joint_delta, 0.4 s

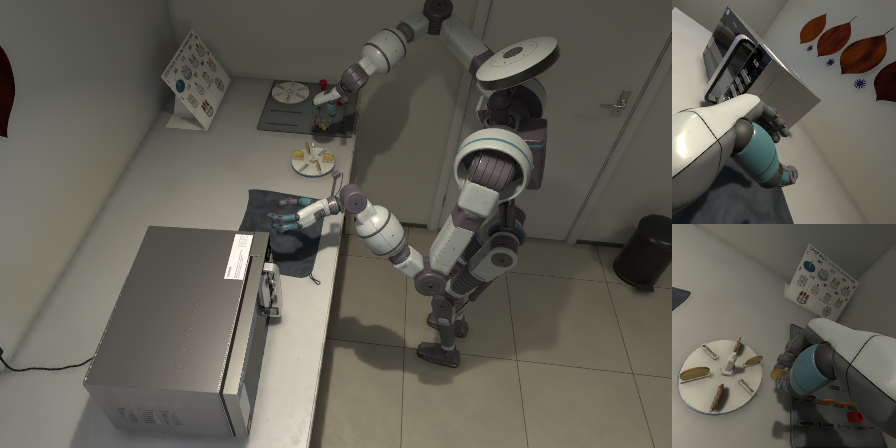R joints 125 38 -116 110 64 -63 82, 720 -87 149, 0 1 -100, 100 -1 0, 0, tips 22 47 153, 34 67 155, 9 66 155. L joints 22 12 16 131 -19 -69 101, 647 480 191, 97 0 -26, 0 -100 0, 56, tips 21 -20 153, 34 -96 154, 9 -96 154. Torso joints 538. Base. Camera 40 1543 1439, 24 -64 -73, -93 -37 2

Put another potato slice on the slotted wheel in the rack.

R486362531423529412624500t501510497i499494498m499494497 L499500500501502500500501t500499500i500500500m500500500 B500500500
